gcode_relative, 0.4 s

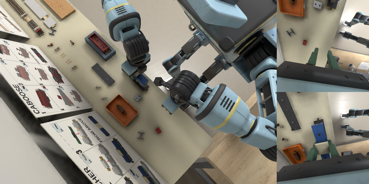R 473 -7 70, 0 1 -100, -99 -16 0, 34. L 439 204 109, 0 2 -100, -99 -15 0, 31. Camera 681 310 888, -19 -28 -94, -83 56 1

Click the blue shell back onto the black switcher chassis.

T1 G91 G1 X-0.5 Y-0.3 Z-24.8 A0.0 B0.0 C0.0 S0.8
T2 G91 G1 X0.0 Y0.1 Z0.0
